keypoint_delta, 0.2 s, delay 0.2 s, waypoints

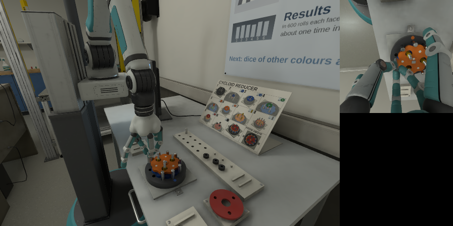R -85 326 455, 0 100 1, 86 0 -51, 6, tips 0 -9 146, 89 -29 145, 7 9 146, -7 10 146, -89 -29 145. Base. Camera 436, -1 37 93, 100 3 0

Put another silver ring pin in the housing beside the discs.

R499503500504501494493501500t500520485i501500500m489485488r511485488l500500500 B501500500
